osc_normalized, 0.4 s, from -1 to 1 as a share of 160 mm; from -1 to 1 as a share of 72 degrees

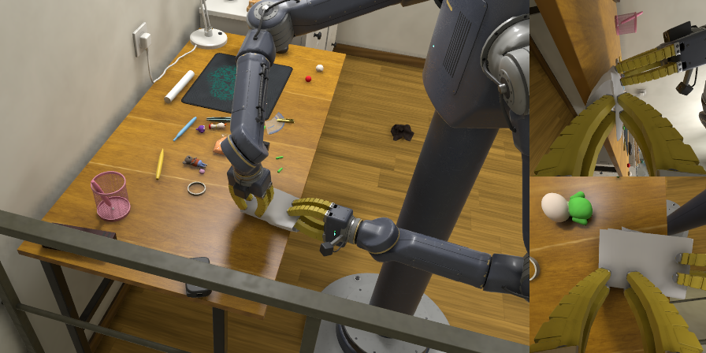R 496 52 33, -13 -22 -97, -86 51 0, 24. L 402 68 30, 86 -50 -11, 9 -6 99, 1. Camera 564 940 953, -7 -73 -68, -100 5 5

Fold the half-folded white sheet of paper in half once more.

[0.000, 0.000, 0.000, 0.000, 0.000, 0.000, 0.50, -0.001, 0.000, 0.023, 0.000, 0.000, 0.000, 0.45]
